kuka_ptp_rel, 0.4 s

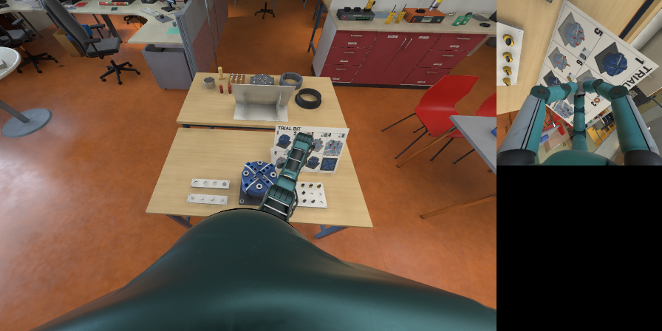R joints 32 35 64 -5 -97 -19, 580 -301 239, 61 -22 -76, 76 -12 64, 11, tips 0 -12 151, 13 8 152, -11 6 152. Torso joints 839. Camera 99 -6 959, 52 -5 -85, -9 -100 0

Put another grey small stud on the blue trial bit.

PTP_REL {A1 -2.35, A2 -0.60, A3 3.07, A4 -5.45, A5 -0.69, A6 -13.87}
GRIP(0.0)
